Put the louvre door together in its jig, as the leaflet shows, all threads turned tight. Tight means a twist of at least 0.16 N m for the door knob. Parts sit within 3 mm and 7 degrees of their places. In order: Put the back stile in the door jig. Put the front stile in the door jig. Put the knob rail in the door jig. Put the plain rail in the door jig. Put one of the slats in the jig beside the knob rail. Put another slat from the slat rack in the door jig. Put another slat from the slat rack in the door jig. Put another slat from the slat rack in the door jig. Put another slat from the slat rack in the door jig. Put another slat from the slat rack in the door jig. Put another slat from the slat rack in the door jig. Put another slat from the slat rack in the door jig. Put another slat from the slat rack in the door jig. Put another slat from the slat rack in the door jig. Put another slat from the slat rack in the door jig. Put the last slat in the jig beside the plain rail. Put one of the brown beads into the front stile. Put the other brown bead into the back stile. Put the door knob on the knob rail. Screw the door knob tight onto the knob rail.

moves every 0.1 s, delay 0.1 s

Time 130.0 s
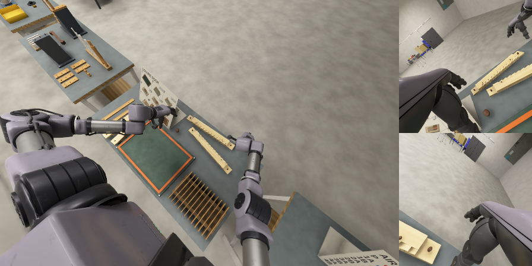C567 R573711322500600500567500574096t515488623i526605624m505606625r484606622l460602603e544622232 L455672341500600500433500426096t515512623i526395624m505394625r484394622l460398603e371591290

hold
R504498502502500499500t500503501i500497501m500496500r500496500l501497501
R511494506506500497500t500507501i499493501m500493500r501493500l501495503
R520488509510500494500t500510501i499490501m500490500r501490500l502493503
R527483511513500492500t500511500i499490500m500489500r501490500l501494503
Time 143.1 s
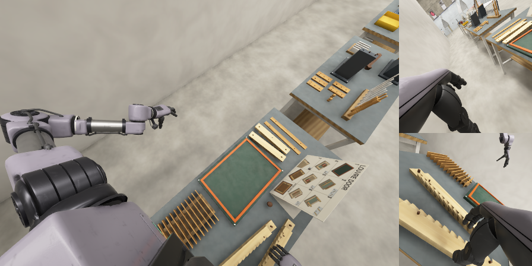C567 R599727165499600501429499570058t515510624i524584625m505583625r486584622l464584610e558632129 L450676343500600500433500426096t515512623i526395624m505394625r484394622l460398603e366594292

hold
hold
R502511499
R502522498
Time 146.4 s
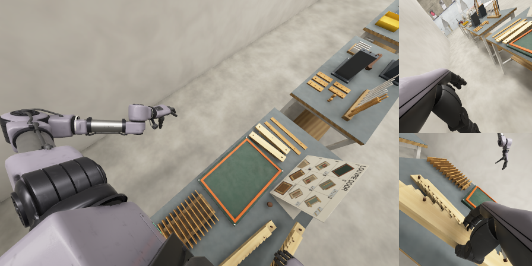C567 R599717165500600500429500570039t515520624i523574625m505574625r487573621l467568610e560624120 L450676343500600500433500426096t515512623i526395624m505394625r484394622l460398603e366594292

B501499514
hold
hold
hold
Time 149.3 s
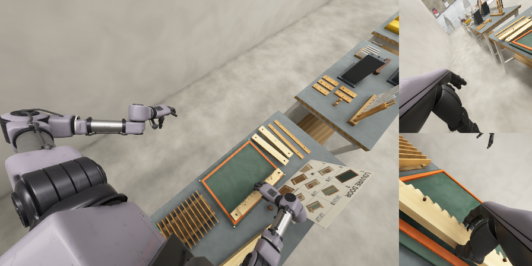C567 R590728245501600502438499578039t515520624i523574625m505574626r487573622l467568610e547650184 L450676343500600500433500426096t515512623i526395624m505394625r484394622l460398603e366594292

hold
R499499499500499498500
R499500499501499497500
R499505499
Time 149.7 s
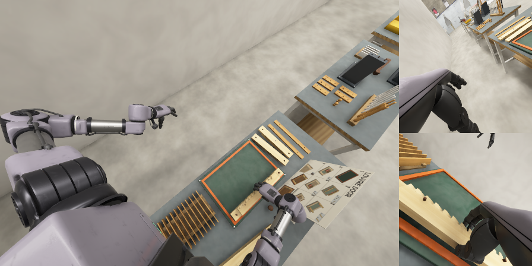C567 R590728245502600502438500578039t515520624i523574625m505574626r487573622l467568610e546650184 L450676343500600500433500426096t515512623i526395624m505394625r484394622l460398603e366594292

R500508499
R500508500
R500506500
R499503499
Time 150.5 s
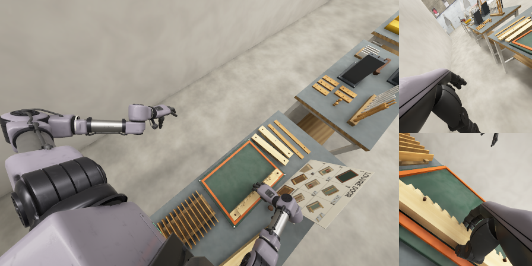C567 R589732244504600503437500578039t515520624i523574625m505574626r487573622l467568610e545650184 L450676343500600500433500426096t515512623i526395624m505394625r484394622l460398603e366594292

R499504499499500501500
R499505499499499502500
R499505499499499502500
R501503497499500501500
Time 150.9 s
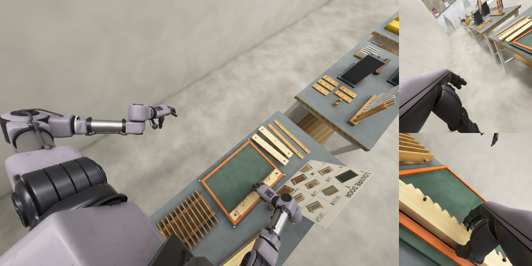C567 R589733244503600503437500578039t515520624i523574625m505574626r487573622l467568610e546650185 L450676343500600500433500426096t515512623i526395624m505394625r484394622l460398603e366594292

R502501496
R502500495
R502500495
Rt504530491m500489496r500496499
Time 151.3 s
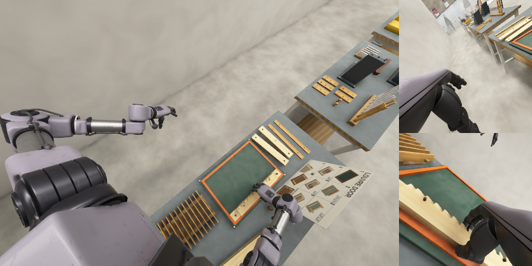C567 R590734243502600502437500578039t515521624i523574625m505574626r487573622l467568610e548649185 L450676343500600500433500426096t515512623i526395624m505394625r484394622l460398603e366594292

hold
R501500497
hold
R500499499500500500500
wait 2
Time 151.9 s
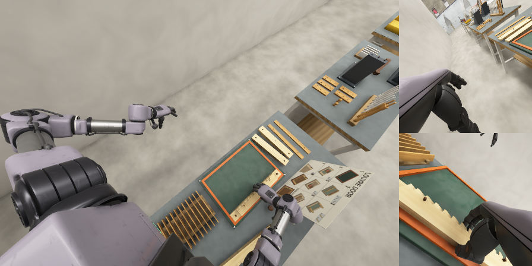C567 R590734243502600502437499578039t515521624i523575625m505574625r487574621l467568610e548649185 L450676343500600500433500426096t515512623i526395624m505394625r484394622l460398603e366594292

hold
R500499499
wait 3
Rt503529491i499483496r500497500
R500500500t502514497i499492498m500495498r500498500
Rt500499500i500500501m500500501r500500499
Ri500501500m500501500r500501500l500501500
R500500499
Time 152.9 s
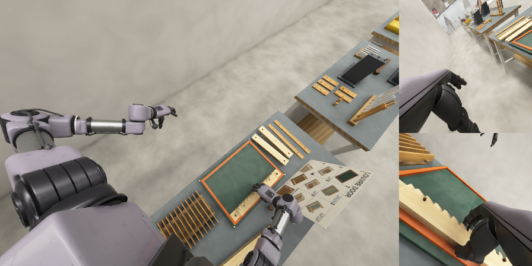C567 R590734243502600502437499578042t515519624i523576626m505575626r487574621l467568610e548649186 L450676343500600500433500426096t515512623i526395624m505394625r484394622l460398603e366594292

Rt500500499i500501500m500501500r500501500l500502500
Rt500499500i500501500m500501500r500502500l499502500
Rt500495500i500505500m500505500r499506500l499506500
Rt500491500i501507499m500508499r499509500l498511500
Rt500494500m500506499r499506500l498510500
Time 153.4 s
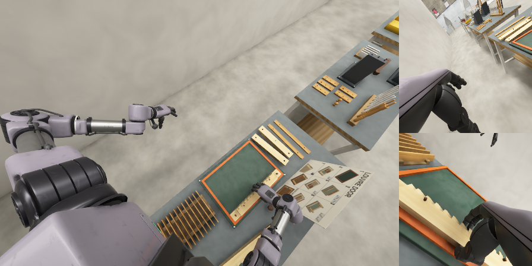C567 R590734243502600502437500578049t515516624i523580626m505579626r486579622l466573610e548649185 L450676343500600500433500426096t515512623i526395624m505394625r484394622l460398603e366594292

Ri500502500m500502500r500502500l498508500
Ri500499500m500499500l499503500
hold
R500493499
R501482498499500500500
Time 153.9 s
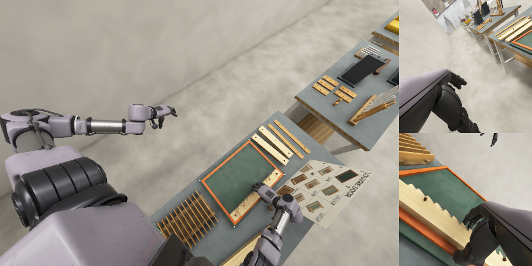C567 R590734243502600502437500578057t515511624i524583625m505583625r486583621l464583610e548649185 L450676343500600500433500426096t515512623i526395624m505394625r484394622l460398603e366594292

R500471493t500499500i500501500m500501500r500501500l500501500
R497461488
R490467475500501501500
R485480462500502501500
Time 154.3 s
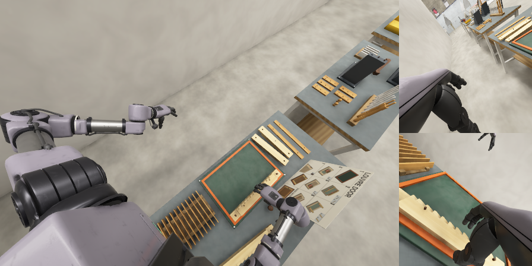C567 R589722240503600501437500578058t515510624i524583625m505583625r486583621l464584610e544651177 L450676343500600500433500426096t515512623i526395624m505394625r484394622l460398603e366594292

R482493453500503501500
R482499451500503501500
R482501450500503501500
R481501450500503501500
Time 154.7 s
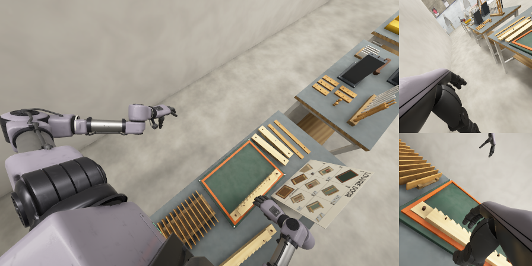C567 R582717222502600501440500580058t515510624i524583625m505583625r486584621l464584610e539651154 L450676343500600500433500426096t515512623i526395624m505394625r484394622l460398603e366594292

R482501451500502501500
R482501451499502501500
R482501452499503501500
R481501451500503501500
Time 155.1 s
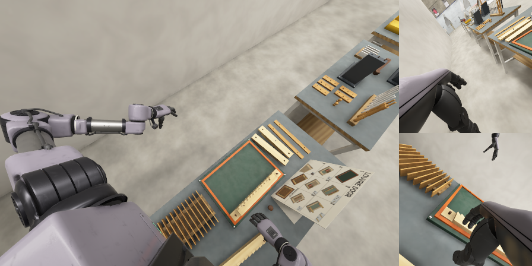C567 R575717201501600500443500582058t515510624i524583625m505583625r486584621l464584610e536642130 L450676343500600500433500426096t515512623i526395624m505394625r484394622l460398603e366594292

R481501450500502501500
R482501451500502500500
R484508458500503500500
R486519463
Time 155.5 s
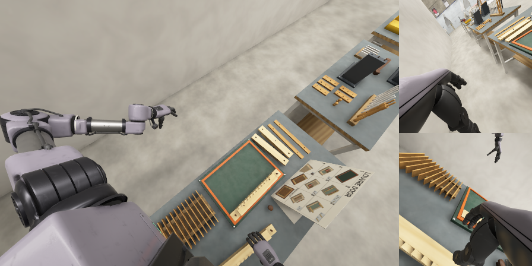C567 R566717180501600500447500585058t515510624i524583625m505583625r486584621l464584610e538625110 L450676343500600500433500426096t515512623i526395624m505394625r484394622l460398603e366594292

R491525475500501501500
R495525488
R499517497
R499508500
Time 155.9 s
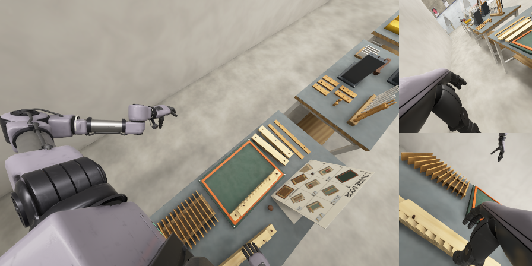C567 R562727168500600500449500586058t515510624i524583625m505583625r486584621l464584610e535624108 L450676343500600500433500426096t515512623i526395624m505394625r484394622l460398603e366594292

hold
hold
R500501500
R501511500
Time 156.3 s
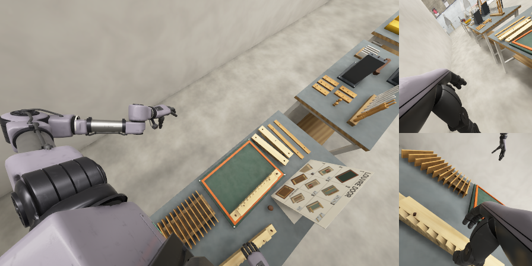C567 R562729168500600500448500586058t515510624i524583625m505583625r486584621l464584610e534625109 L450676343500600500433500426096t515512623i526395624m505394625r484394622l460398603e366594292

R500521500
R499523501
R499519500
R500511500
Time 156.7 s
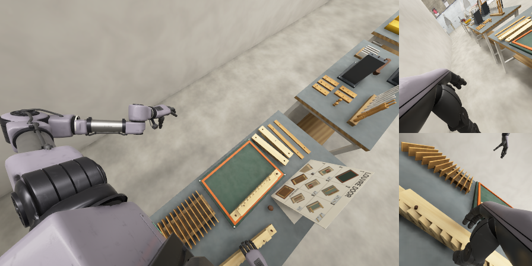C567 R562737168500600500448500586058t515510624i524583625m505583625r486584621l464584610e531631114 L450676343500600500433500426096t515512623i526395624m505394625r484394622l460398603e366594292

hold
hold
Rt500503500i500498500m500498500r500498500
Rt500506500i499494500m500495500r500495500l501496500
Rt500510500i499491500m500492500r501492500l501493500
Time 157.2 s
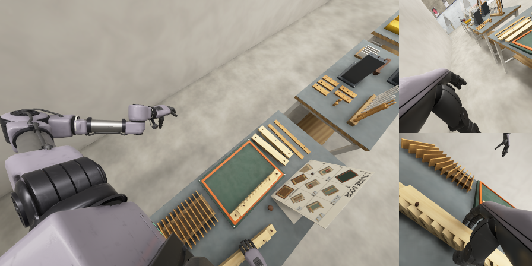C567 R562738168500600500448500586058t515510624i524583625m505583625r486583621l464584610e530633116 L450676343500600500433500426096t515512623i526395624m505394625r484394622l460398603e366594292

Rt500511500i499490500m500490500r501490500l502491500
Rt500503500i500499500m500499500r501494500
Rt502518497i499491499m500496499r500496500l501495500
Rt504535489i499483496m500492497r500496499
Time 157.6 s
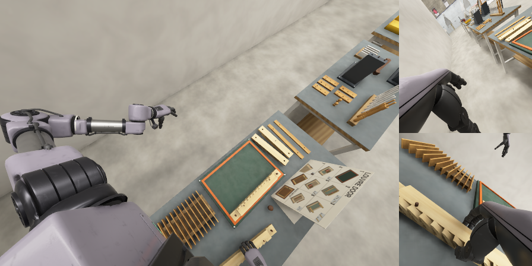C567 R562738168500600500448500586042t515518624i523575625m505575626r487575622l466575610e530633116 L450676343500600500433500426096t515512623i526395624m505394625r484394622l460398603e366594292

Rt505545481i498476493m500488496r500494499
R500498500t505543482r501493498
R500488500t505544481i498473492m500485496l501497500
R501475500
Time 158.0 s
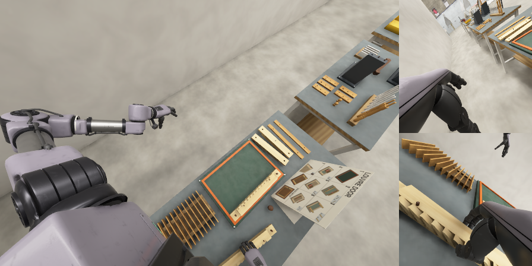C567 R562738168500600500448500586039t515522624i523575625m505575625r487575622l467572610e531633116 L450676343500600500433500426096t515512623i526395624m505394625r484394622l460398603e366594292

R502464499t505543482i498474492
R501460499t504540484i498476493m500487496r500494499
R500464500t504536487i498478494m500488497
R499472501t503533488i498480495m500489497r500495499
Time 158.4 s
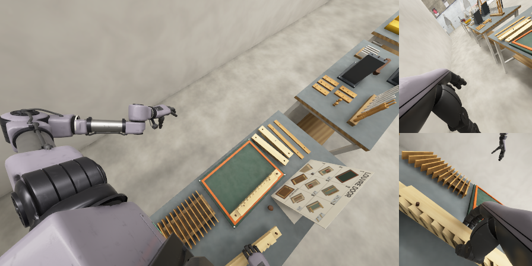C567 R562725168500600500448500586039t515521624i523575625m505575625r487575621l467569610e536622106 L450676343500600500433500426096t515512623i526395624m505394625r484394622l460398603e366594292

R499486501t503531490i498481496
Rt503530491i499482496m500490498
R500499500t503529491r500496499
Rm500491498
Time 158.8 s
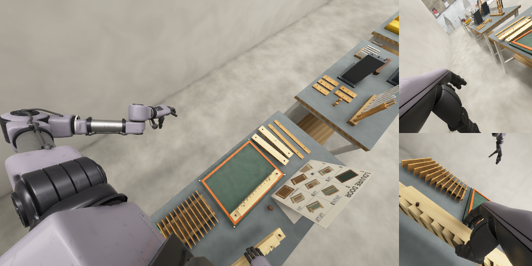C567 R562717168500600500448500586039t515521624i523575625m505575625r487575621l467569610e541614102 L450676343500600500433500426096t515512623i526395624m505394625r484394622l460398603e366594292

Rt503528492i499483496
Rt503530491i499482496m500490497 B503503499
Rt503532490i499481495 B508508498
B514513496
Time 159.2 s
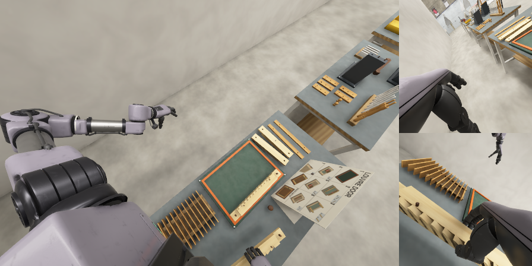C567 R562717168500600500448500586039t515521624i523575625m505575626r487575621l467569610e541614103 L450676343500600500433500426096t515512623i526395624m505394625r484394622l460398603e366594292

Rt503533489 B520519495
Ri498481495m500490497 B526524493
B531529492
Rt504534488i498480495m500489497 B535533491
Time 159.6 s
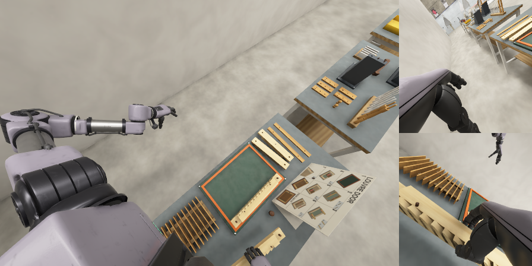C566 R562715173500600500449500586039t515521624i523574625m505575625r487575621l467569610e540612107 L451674348500600500432500427096t515512623i526395624m505394625r484394622l460398603e367592298

B539537490
B543540489
B546543488
B549545488
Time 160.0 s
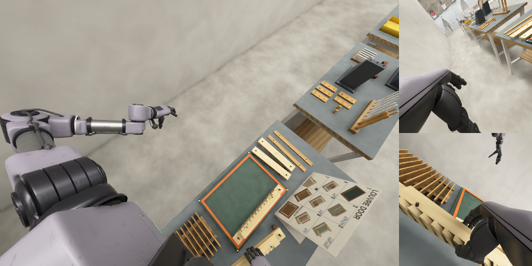C566 R564716174500600500449500586039t515521624i523574625m505575625r487575621l467569610e543612109 L454674350500600500432500427096t515512623i526395624m505394625r484394622l460398603e369593300

B551547487
B551547487
B552548487
B552548487
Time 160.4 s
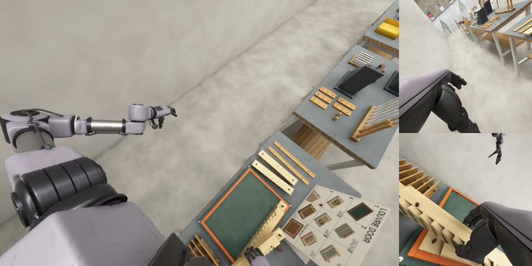C566 R564714175500600500449500586039t515521624i523574625m505575625r487575621l467569610e543610109 L453672350500600500433500426096t515512623i526395624m505394625r484394622l460398603e369591299

B550546487
B548544487
B547543488
B543541489
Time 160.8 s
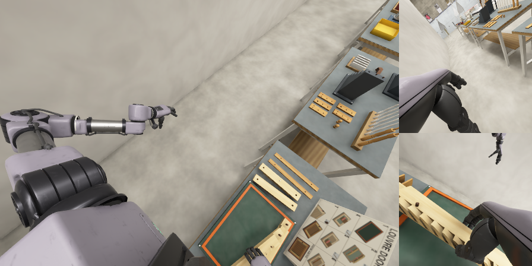C566 R564719173500600500449500586039t515521624i523574625m505575625r487575621l467569610e542615107 L453677349500600500432500427096t515512623i526395624m505394625r484394622l460398603e369596298

B540538490
B536533490
B530528492
B525524493
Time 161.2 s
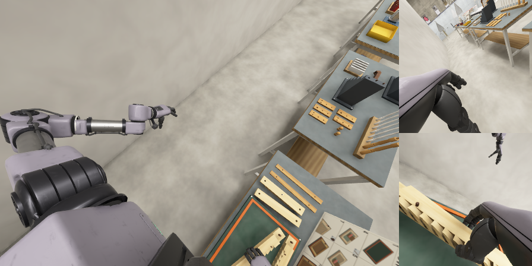C567 R566717167500600500450500586039t515521624i523574625m505575625r487575621l467569610e544614101 L457675344500600500432500427096t515512623i526395624m505394625r484394622l460398603e372594293

B520519495
B515514496
B509508498
hold
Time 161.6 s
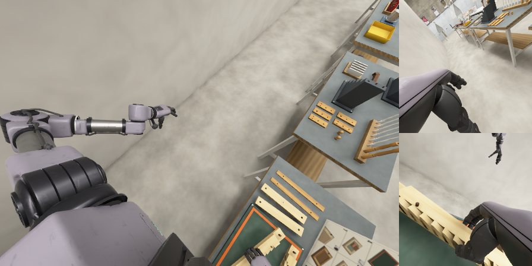C567 R563717174500600500449500586039t515521624i523574625m505575625r487575621l467569610e541613108 L452675349500600500432500426096t515512623i526395624m505394625r484394622l460398603e368594298

hold
hold
hold
R499499501
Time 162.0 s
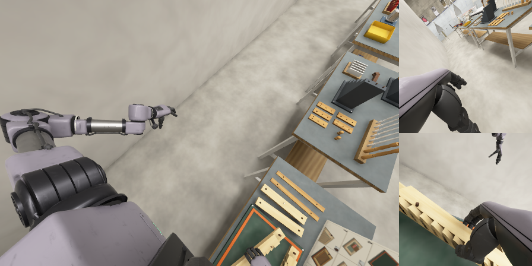C567 R563717173500600500449500586039t515521624i523574625m505575625r487575621l467569610e541613107 L452675348500600500432500426096t515512623i526395624m505394625r484394622l460398603e367594297

R495499502500496500500
R489499504500492499500
R484500507501488499500
R480503508501485499500
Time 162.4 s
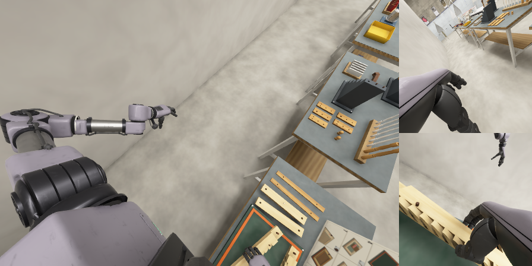C567 R560717174501600500444500583039t515521624i523574625m505575625r487575621l467569610e539615108 L452675348500600500432500426096t515512623i526395624m505394625r484394622l460398603e367594297

R480511508501484499500
R482519508501486499500
R489522505500492500500
R496520502
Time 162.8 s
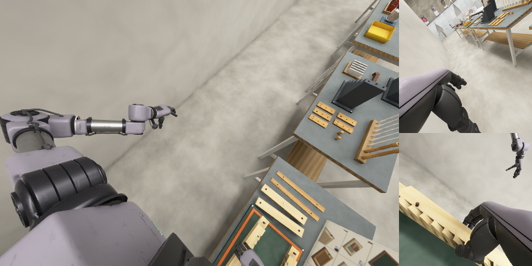C567 R552722177502600502427500568039t515521624i523574625m505575625r487575621l467569610e528626114 L451675348500600500432500426096t515512623i526395624m505394625r484394622l460398603e367594297

R500512500
R500503499500500500500
hold
R500499500
